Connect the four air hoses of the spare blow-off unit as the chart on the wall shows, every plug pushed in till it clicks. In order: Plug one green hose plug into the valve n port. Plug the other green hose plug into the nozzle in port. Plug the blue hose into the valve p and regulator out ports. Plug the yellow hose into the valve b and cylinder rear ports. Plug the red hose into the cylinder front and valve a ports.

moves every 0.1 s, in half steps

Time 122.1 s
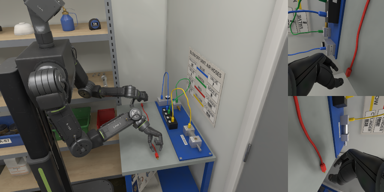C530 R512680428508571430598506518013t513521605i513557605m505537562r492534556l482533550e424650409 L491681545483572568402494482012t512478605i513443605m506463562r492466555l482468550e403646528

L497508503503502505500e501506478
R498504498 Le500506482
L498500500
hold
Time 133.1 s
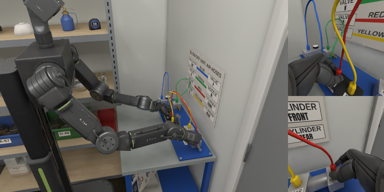C530 R563675443530571564591500458005t514528605i514552606m505538552r492536547l482535543e458636399 L535674493567571478469500405005t516473604i514448605m506462553r491464547l482465543e429640509

R500476502t500498500i499501500 L496480499t500501500i500498500
R498464500t500501500i500499500 L494468499t500498500i500501500
R498458500t500500499i499500499 L494462501t500498499i500501500
R498460500t499503500i500496500m500499510r500497509l501498507 L494464501t497498500i499503500m500501510r501502509l501503507
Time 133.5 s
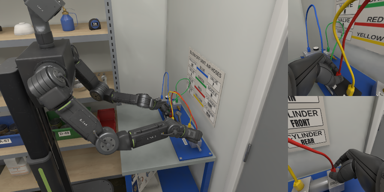C530 R563670443530571563591500458006t514527604i513553605m505538553r492536547l482535543e458636398 L535670493567571478469500405004t516472604i514448605m506462553r491464547l482465543e428640509

R498470502t499506498i500493498 L496470501t498495499i500504499
R498480502t501517494i503482493m500499506r500499505l500499504 L498480502t499485495i502513495m500500505r500501505l500501504
R498490502t503527487i505474486m500500498r500501498l500500499 L498490500t502475489i504523489m500500498r500499498l500499499
R498496500t500498501i500502501m500500501r500500501l500500501 L498498502t499502501i499498501m500500501r500500501l500500501
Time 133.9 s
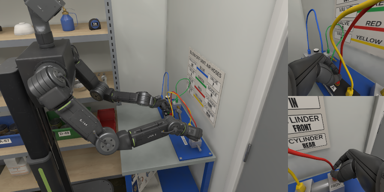C530 R563668443530571563591500458000t514532603i514546604m505537560r492534553l482533548e458636398 L535668493567571478469500405000t514467603i514453604m506463559r492466553l482467548e428640510

R498500500t500509497i501490497m500500501r500500501l500500501 L496500501t500493498i500507498m500500501r500500501l500500501
R496502499t502521490i504479489m500500499r500500499l500500499 L496504501t502480491i503518491m500500499r500500499l500500499
R498508502t503528485i506473484 L498508502t504472485i506526485l501500498
R498514502i506473484m500500497 L500514502m500500497l501500498
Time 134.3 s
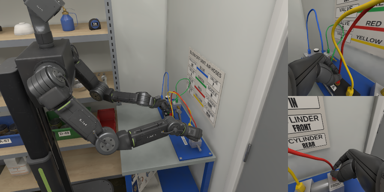C530 R563668443530571564591500458000t513532603i514546604m505537559r492534553l482533547e458636398 L535668493568570478469500405000t513467603i514453604m506463559r492466552l482467548e428640510

R500520500m500500497r500500498l501501498 L500520502m500500497r500500498l501500498
R502526500r500500498 L501526504r500500498
R502528500m500500497r500500498l501501498 L502530502m500500497r500500498l500500498
R502530502t503526487i505475486r500500498l500500498 L502532502t503474486i505525486r500500498l500500498
